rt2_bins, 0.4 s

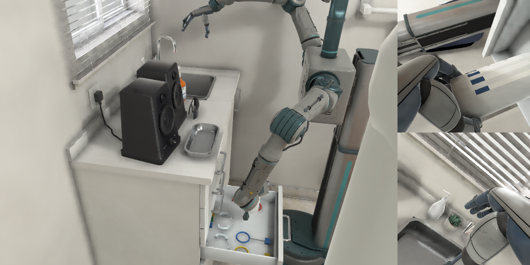R 632 -154 728, 20 8 -98, 98 4 20, 93, tips 15 -10 122, 21 103 119, 4 105 123, -13 105 119, -28 102 98. L 289 269 209, 40 -79 -46, 90 44 1, 61, tips 15 -11 122, 22 -89 123, 4 -85 123, -12 -98 122, -28 -97 101. Camera 290 1390 1161, 17 -83 -53, -98 -21 0

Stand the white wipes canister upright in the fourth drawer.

0 128 128 128 128 128 128 0 128 128 128 128 128 128 128 128 128 128 128 128 128 128 128 130 139 88 132 129 135 127 128 128 128 128 128 128 128 128 128 128 128 128 128 128 128
